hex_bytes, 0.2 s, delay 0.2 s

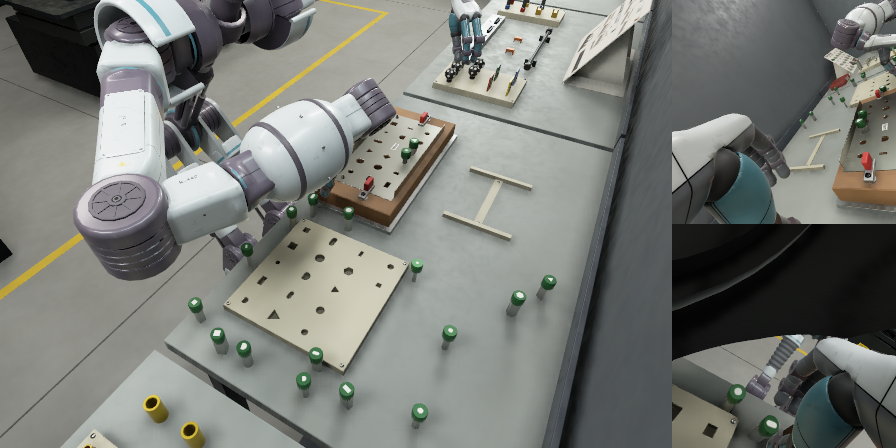R -51 638 754, 1 100 0, -82 0 57, 35, tips 21 30 153, 34 85 154, 9 86 154. L 357 539 1198, 7 91 -40, -15 41 90, 50, tips 21 -23 154, 30 -93 154, 6 -93 154. Base. Camera 1567, 0 71 70, 100 0 0

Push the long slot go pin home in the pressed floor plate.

809802813800800800B4180080080080080080080080080080080080080080080095B800800800800800800800800800800800800
